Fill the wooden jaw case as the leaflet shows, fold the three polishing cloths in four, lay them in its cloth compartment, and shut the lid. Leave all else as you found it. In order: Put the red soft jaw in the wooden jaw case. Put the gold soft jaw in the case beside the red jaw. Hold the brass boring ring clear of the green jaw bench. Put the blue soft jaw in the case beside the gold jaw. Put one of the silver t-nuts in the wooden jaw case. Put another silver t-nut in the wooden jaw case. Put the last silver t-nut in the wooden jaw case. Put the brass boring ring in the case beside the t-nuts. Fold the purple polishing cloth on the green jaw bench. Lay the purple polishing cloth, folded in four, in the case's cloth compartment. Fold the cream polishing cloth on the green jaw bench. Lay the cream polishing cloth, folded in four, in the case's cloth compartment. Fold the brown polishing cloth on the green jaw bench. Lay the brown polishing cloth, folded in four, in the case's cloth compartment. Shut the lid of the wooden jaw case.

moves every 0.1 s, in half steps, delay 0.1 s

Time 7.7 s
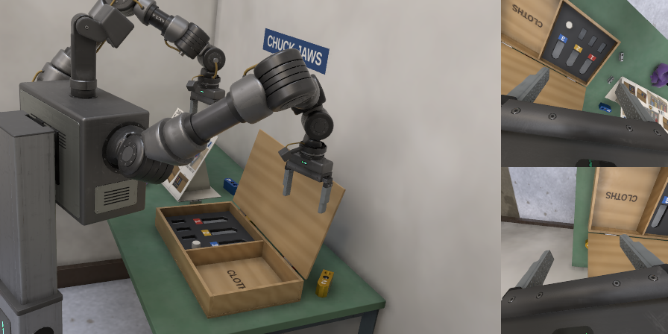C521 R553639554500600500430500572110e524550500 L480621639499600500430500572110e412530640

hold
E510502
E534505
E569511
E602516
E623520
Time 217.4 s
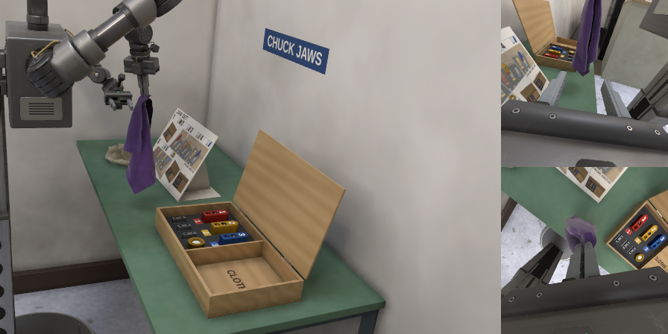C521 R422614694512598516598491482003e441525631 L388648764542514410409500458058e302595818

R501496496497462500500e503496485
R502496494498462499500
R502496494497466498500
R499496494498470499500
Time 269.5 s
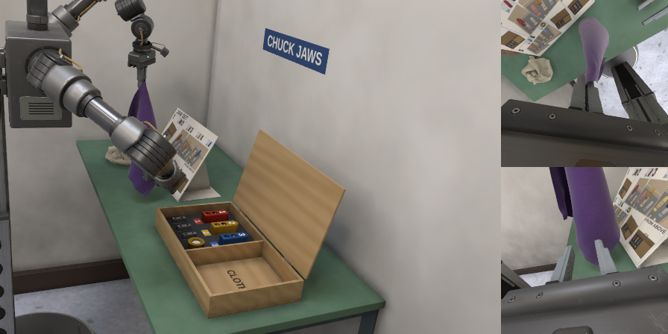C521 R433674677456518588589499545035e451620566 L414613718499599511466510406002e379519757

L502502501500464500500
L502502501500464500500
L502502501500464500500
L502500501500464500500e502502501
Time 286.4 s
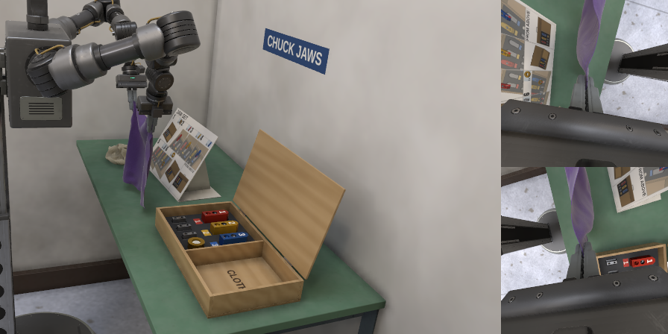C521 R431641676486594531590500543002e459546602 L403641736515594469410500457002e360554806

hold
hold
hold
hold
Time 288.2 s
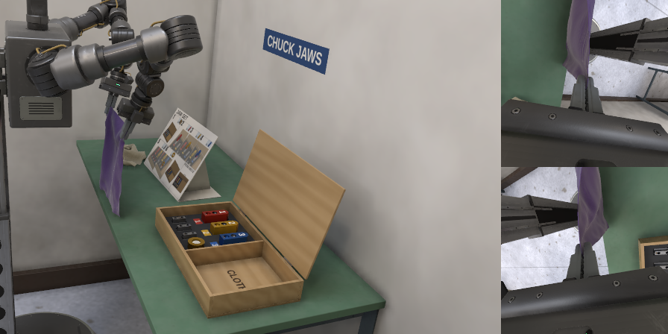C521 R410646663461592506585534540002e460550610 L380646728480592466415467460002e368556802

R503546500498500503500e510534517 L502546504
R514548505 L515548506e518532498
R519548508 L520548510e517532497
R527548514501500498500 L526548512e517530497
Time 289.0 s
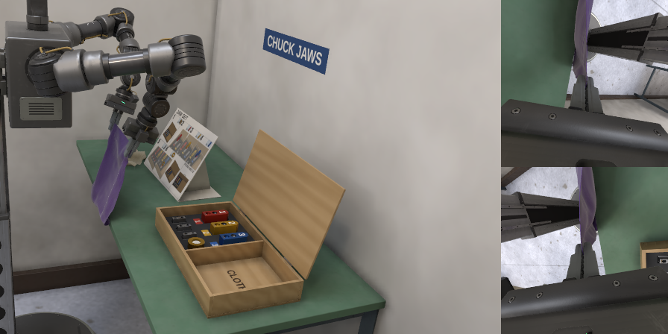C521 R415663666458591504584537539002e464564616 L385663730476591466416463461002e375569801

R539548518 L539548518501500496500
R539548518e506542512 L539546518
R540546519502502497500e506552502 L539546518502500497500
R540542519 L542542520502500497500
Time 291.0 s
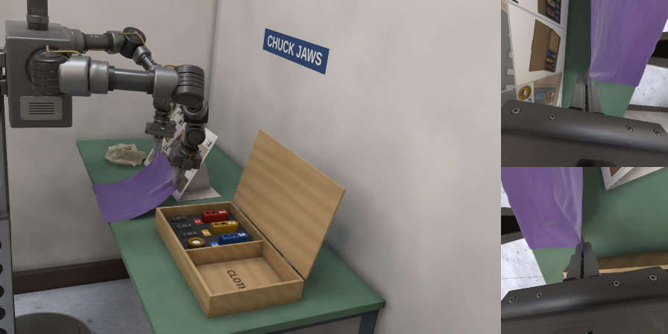C521 R456691685475596512589519541002e465586627 L426691749492596474411482459002e387586792

hold
hold
hold
hold
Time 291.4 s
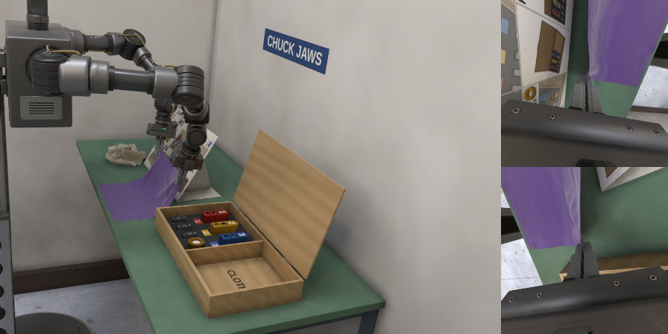C521 R457692685475596512589518542002e465587628 L427692750493596474411482459002e387587792

hold
hold
R496500499500500497500 L496500499501500498500
R490500497501500496500 L490500497502500497500
R479500495501500491500 L479500495505500494500
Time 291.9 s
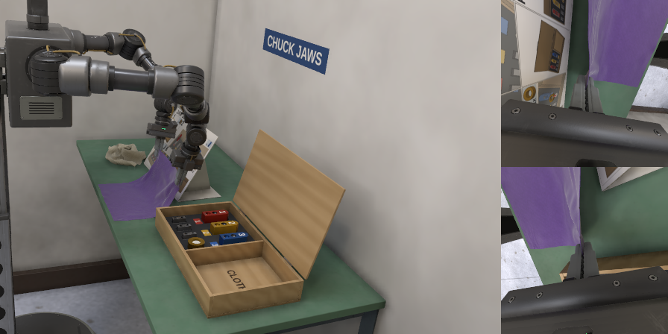C521 R457692685476596512589517542002e465587627 L427692750493596474411483459002e387587792

R470500491503500490500 L469500492506500492500
R459500488502500487500 L460500491510500490500
R456498486502500487500 L454500489510500490500
R453498486502500484500 L452500488511500488500
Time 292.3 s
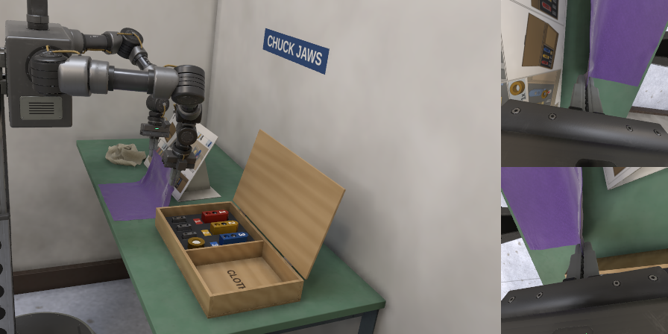C521 R451692683483598513590510542002e465586625 L421692749499598479410490458002e384587795

R455500484502500484500 L452500488508500489500
R455504484503500485500 L453504486508500489500
R453508483502500487500 L452506485508500489500
R454512482504500488500 L453512483508500489500
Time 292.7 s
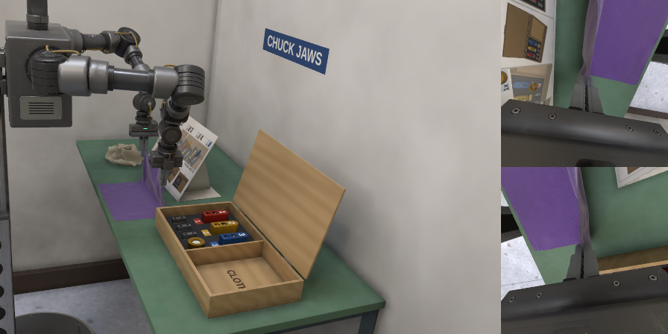C521 R443692681493599515591501542002e465586625 L412692746506599485409499458002e381587798

R454514482504500488500 L456514483505500489500
R455516480505500489500 L457516481505500489500
R457518481505500489500 L458516480505500489500
R458520480504500491500e496542502 L458518480505500489500e490544503
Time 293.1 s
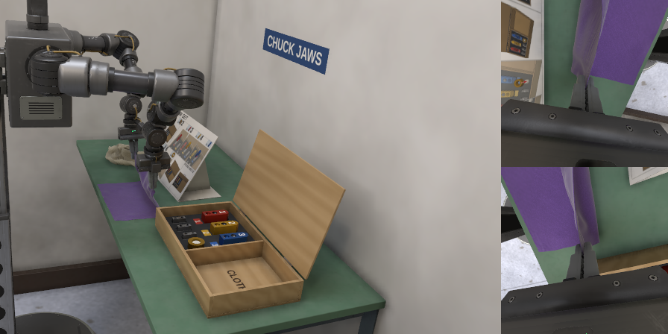C521 R434695677500598517591493541002e465589626 L404695743513599489410507458002e379591800

R458520480503500490500e496546505 L458520480504500491500e490550500
R461522482504500491500e494544508 L461522482504500491500
R463524486504498491500 L463524483504500491500
R466528485504500491500 L465528484504500491500
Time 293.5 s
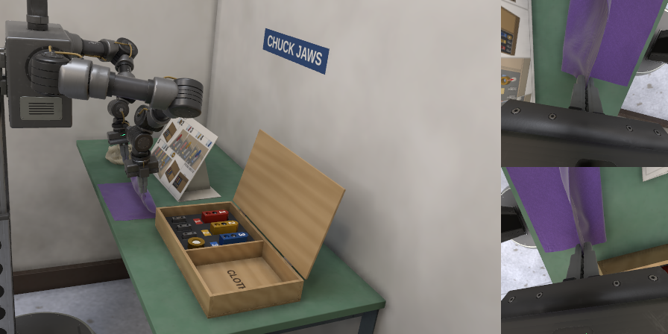C521 R427699674506598520590486541002e464596627 L396699739519598492410514458002e377598800

R467530484503500492500e489552509 L466530485503500492500
R469532485503500492500e488566496 L471532486503500492500
R469532485503500492500 L471532486503500492500e484554495
R471532486503500492500 L471532486e474560496
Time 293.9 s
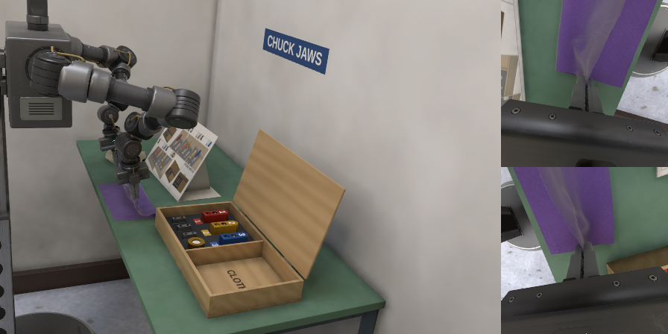C521 R421704671511597522589481541002e462605629 L390704737524597494411519458002e377607799

R472532487502500494500 L471532486504500495500e473562500
R474532488502500494500e485554497 L473532490504500495500
R475532490e482564480 L475532490502500494500
R479534488502500497500e482562474 L480532490
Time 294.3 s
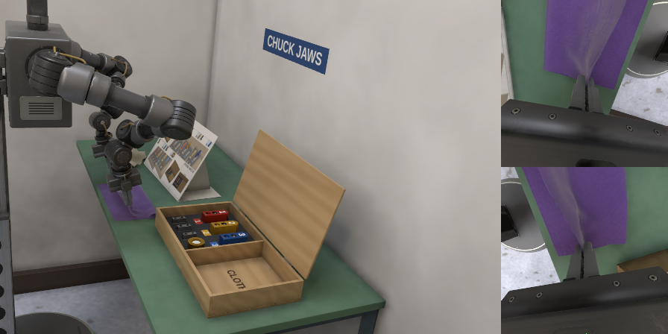C521 R416710669515596523588477541002e460615630 L385710734527596496412523459002e372617798

R481532489502500497500 L481530489502500497500
R483530490502500497500 L481528492502500497500
R485524494502500497500 L483524493
R488518496 L488520496500500497500
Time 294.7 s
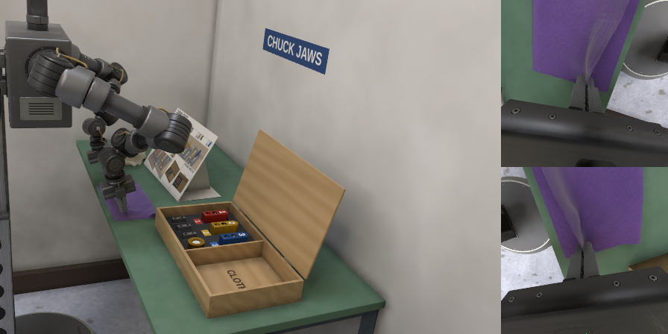C521 R412717667517595525588474541002e456626626 L381717732529596497412525459002e366626798

R492512497 L494512498
L496506499
hold
hold
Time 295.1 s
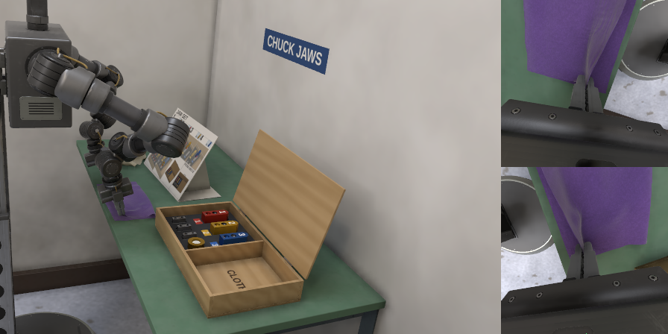C521 R411718666517595525588474541002e455628625 L380718732530595496412526459002e363628798

hold
hold
R500500500500500500540 L500500500502500501540
R500500500500500500540 L500500500502500501540
R500500500500500500540 L501500498500500500540
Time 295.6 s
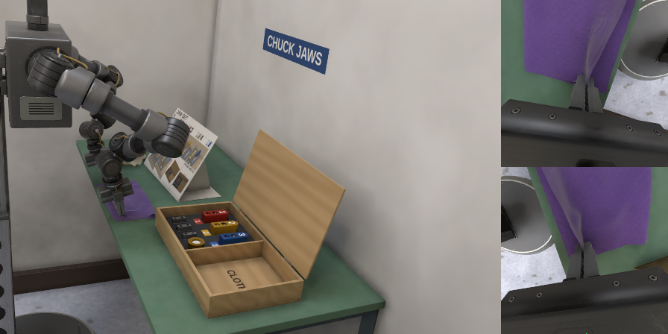C521 R411718666517595525588474541003e455628625 L380718732530595497412526459002e363628798

R500500500500500500540 L501500498500500500540
R500500500500500500528 L500500500500500500540
L500500500500500500540
R500500500 L500500500500500500540
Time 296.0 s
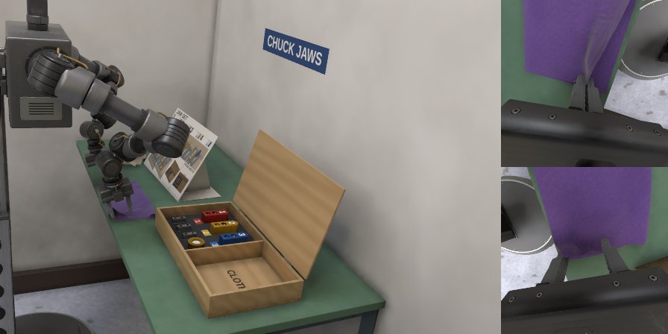C521 R411718666517595525588474541059e455628625 L380718732530595497412526459002e364628798

L500500500500500500540
L500498500500500500531
hold
L498500499
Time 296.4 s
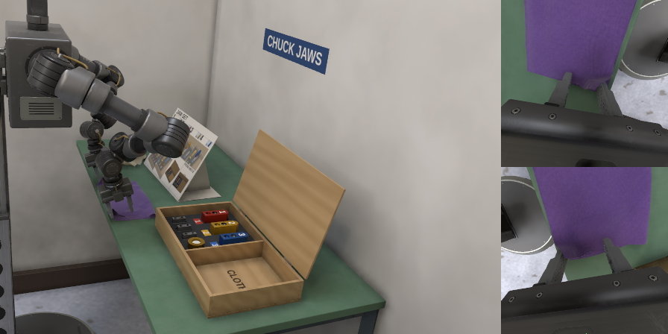C521 R411718666517595525588474541060e455628625 L380718732529596497412526459042e364628798

hold
hold
hold
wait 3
R498494499 L500496500
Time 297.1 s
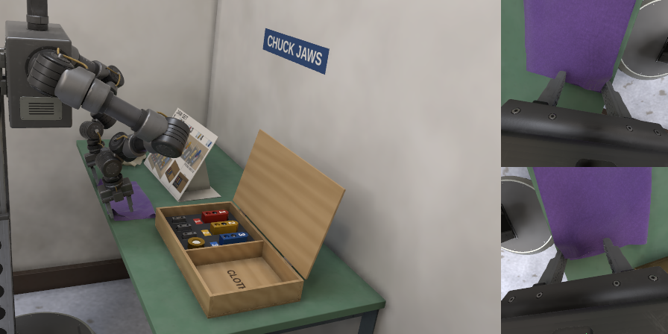C521 R411718666517595525588474541060e455628625 L380718732529596497412526459060e364628798

R498488499 L500492500
R497478498 L498484499
R497470498 L497478498
R494462498 L495470496
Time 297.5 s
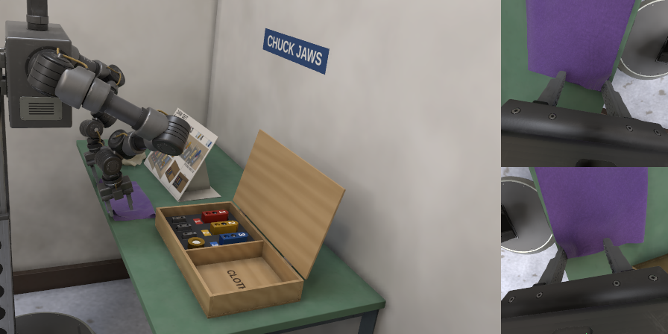C521 R410716666517595525588474540060e455627627 L380716732529596497412526459060e365627798

R493456500500502500500 L495464496
R494456501499508502500 L494460501
R495460506499514502500 L495460506500496500500
R498468513498522503500 L497462518499492502500
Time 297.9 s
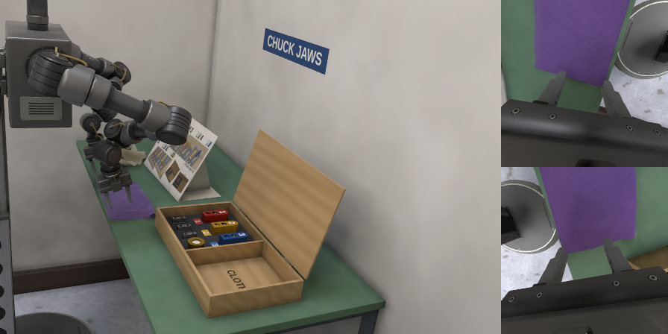C521 R409708666517595525589475538060e456621635 L379710732530595497412526459060e372623795

R499476519498530506500e484454570 L497464528499490504500
R501480523497536508500e485444568 L500466542498486506500
R500484524497538508500e487450559 L498470550498484506500
R500484524497538508500e488462543 L498472558497480508500
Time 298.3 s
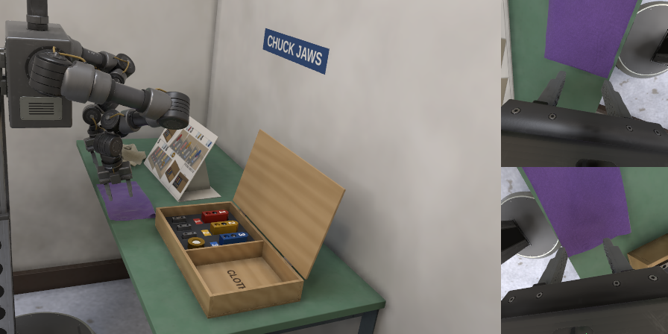C521 R409703669518596520595478520060e454612647 L379703737527596498415523452060e376614797

R498484526499540509500e492472529 L499472559499480509500
R500484524499540509500e494474523 L501470560499478509500e448456544
R501486523499538509500 L502470558499478509500
R501484523500538507500 L501470560499478509500
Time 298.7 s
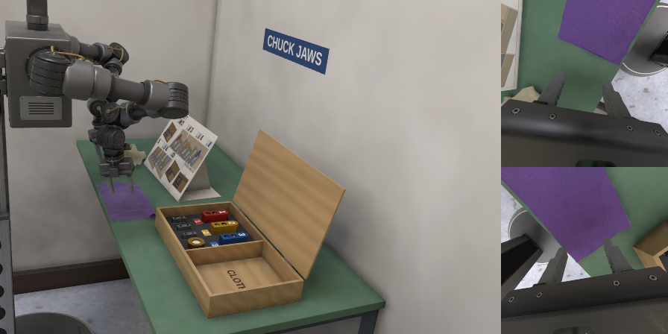C521 R409700674517597515599484496060e452606654 L378698748522597500421518441060e367605806

R500484524500540507500 L500470562497478508500
R500484524499540509500 L500472562497478508500
R500484524499540509500 L498472560497478508500
R500482524499538509500e498468513 L499472559499480509500
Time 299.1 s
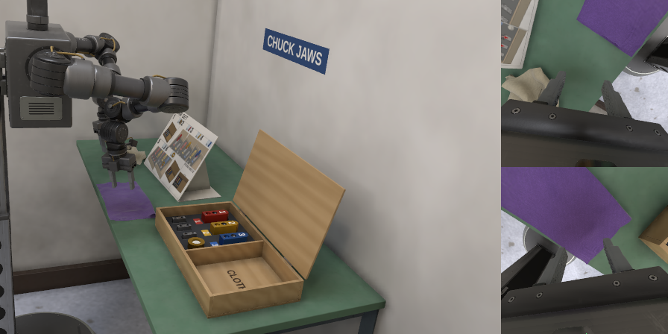C521 R409697679515598510595489471060e451603657 L378692759517598501430513430060e355597813

R501484523497538508500e492456524 L499470559499480509500
R500484524497538508500e495458521 L501470560499478509500
R498484526499540509500e495474511 L501472560499478509500
R498482526499540509500 L500472562499478509500
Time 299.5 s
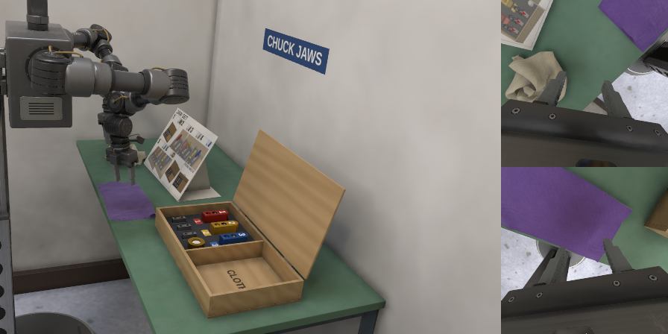C521 R409695683512599505585493449060e450596660 L378687770512599502439508421060e345590817

R500484524499540509500 L499472559499480509500
R501484523500538507500 L501470557500478507500
R500484524500538507500 L501470557500478507500
R500484524500538507500 L501472557497478508500
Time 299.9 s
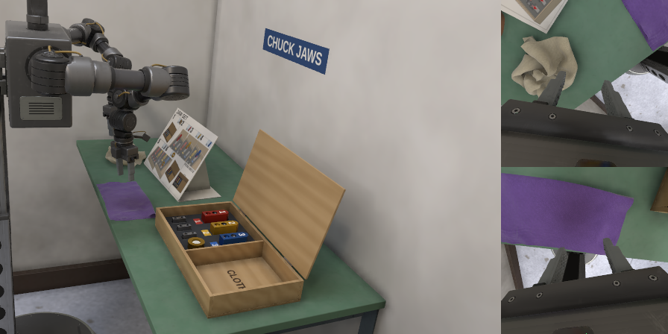C521 R409691688507600502570497428060e450594660 L378681782506600502450505413060e337585819

R498484526499540509500 L499472559497480508500
R500486524499536509500 L500476552498484506500
R500488520498530506500 L500480542500486507500
R501490513499522504500 L502486528499490504500
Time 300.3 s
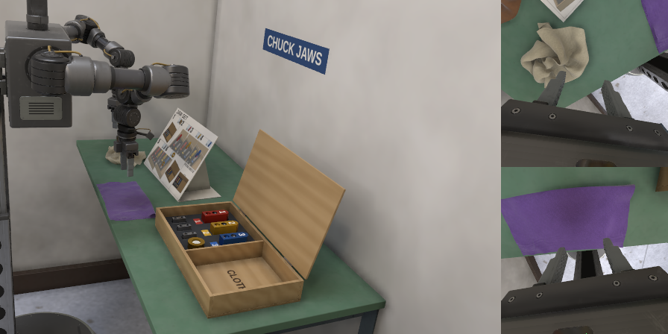C521 R409689692502600500551499414060e450592660 L378676792502600500461501408060e331581820

R500492510500516503500 L500488520500492503500
Le498492499
hold
L500500500
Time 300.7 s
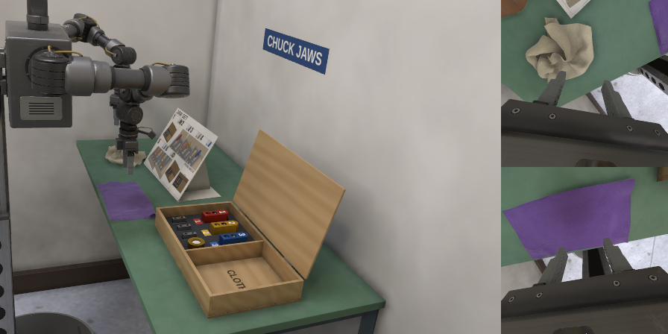C521 R409688694501600500542500409060e451592660 L378675795500600500465500406060e329580820

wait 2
R499506502
R496516505
R495530511
R495540516
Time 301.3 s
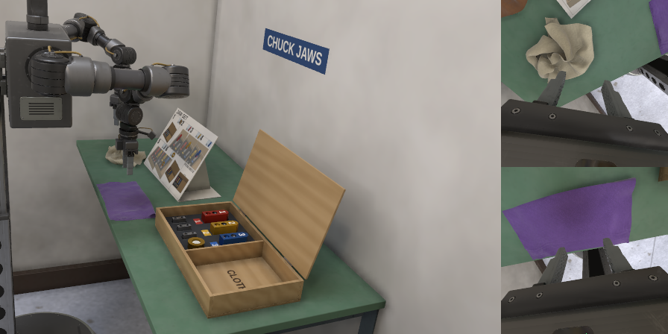C521 R409689695501600500542500409060e450594661 L378675795500600501465501406060e330579820

R495554521499502502500
R492562524
R490568527
R491566526e473544520
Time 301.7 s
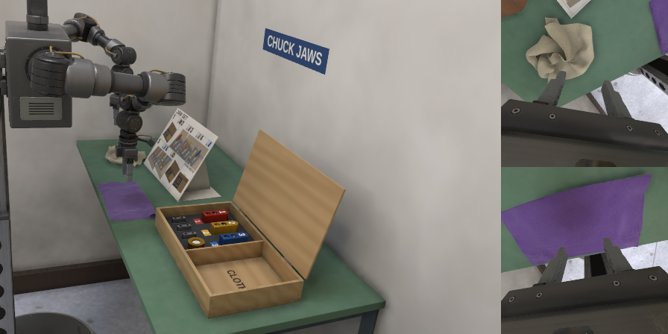C521 R408698698500600499542499409060e447601663 L378675795500600501465501406060e330579820

R492562521
R495556516
R495550511
R498544506e489542495
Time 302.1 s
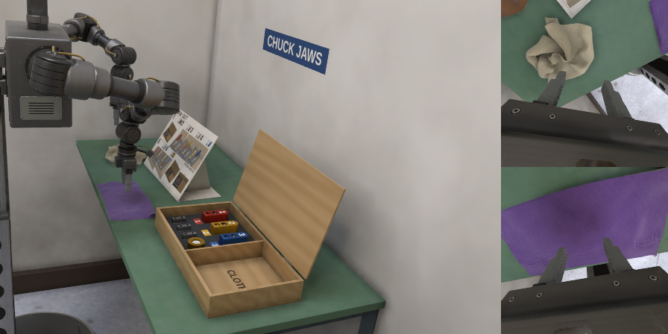C521 R406710702500600499542499409060e443609666 L378675795500600501465501406060e330579820

R499538502e493542490
R500532500e495540486
R500522500
R501514498
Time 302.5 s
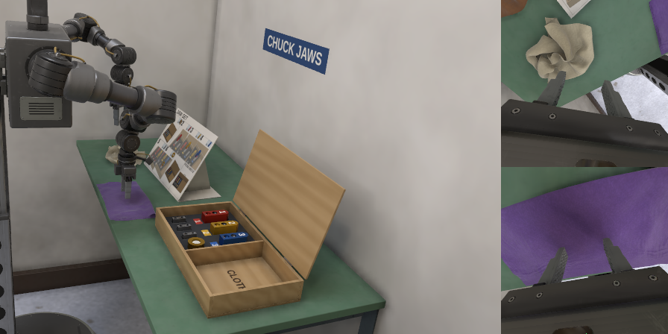C521 R406717703500600499542500409060e441616665 L379675795500600501465501406060e330580820

hold
R500502500
hold
hold
R500502500
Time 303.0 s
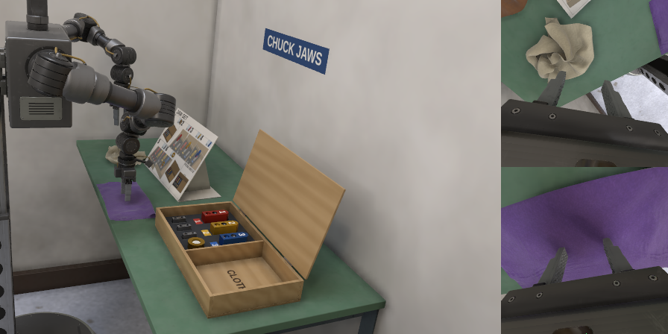C521 R406719703500600499542500409060e440618664 L378675795500600501465501406060e330579820

hold
R500506500
R500506500
R500508500503500500500
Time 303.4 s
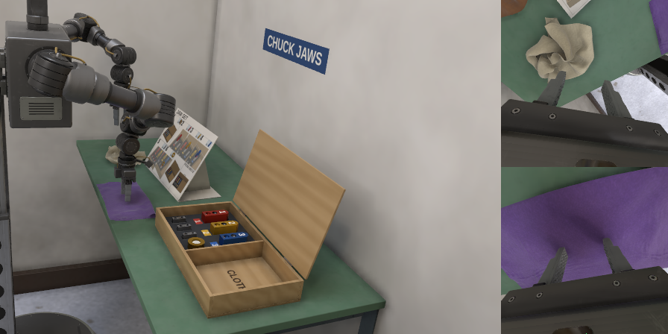C521 R406720703500600499542500409060e440619664 L378675795500600501465501406060e330579820

R500508500
hold
R500504500
R500502500
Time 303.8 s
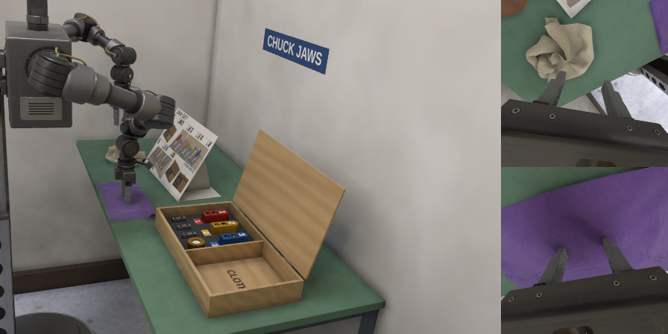C521 R406721704500600501542501409060e440620664 L379675795500600501465501406060e330579820

R498502499
hold
hold
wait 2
R500500500500498500500
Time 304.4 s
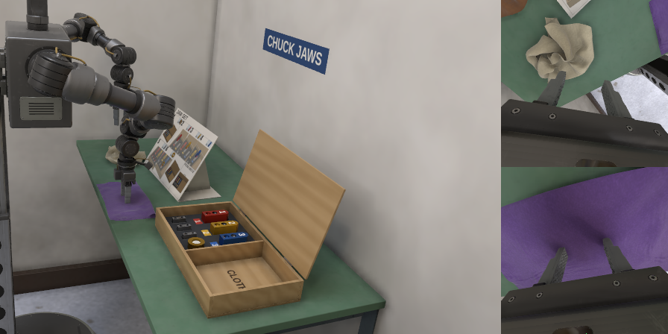C521 R406721703500600501542501409060e440620664 L378675795500600501465501406060e330579820

hold
R500502500
R501502498
hold
R501500498498500499500
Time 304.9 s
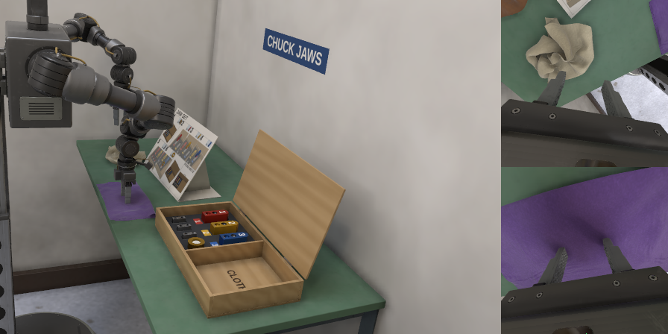C521 R406722704500600501543501410060e440620664 L378675795500600501465501406060e330579820

hold
hold
hold
R500502500
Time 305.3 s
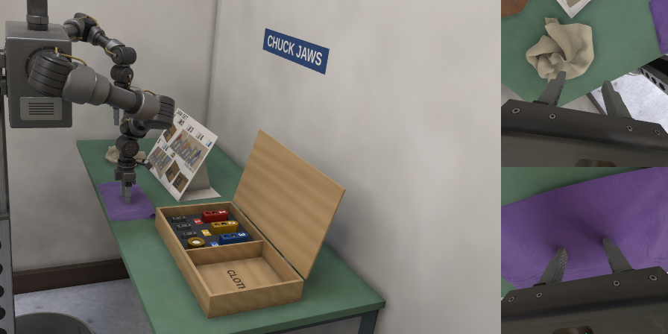C521 R406722703500600500543500410060e439620664 L378675795500600501465501406060e330579820

hold
hold
R500502500502500501500
hold
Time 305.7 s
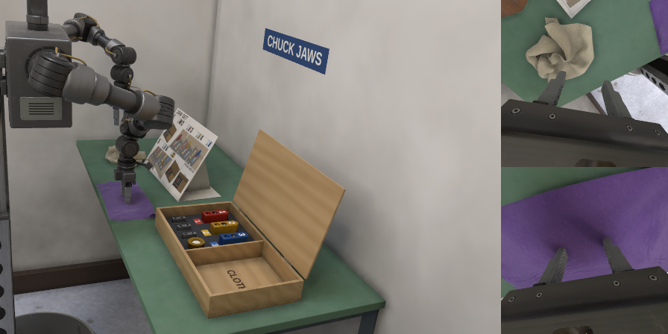C521 R406722703500600500543500410060e439620664 L379675795500600501465501406060e330579820

R500504500
hold
hold
R500504500500500500497
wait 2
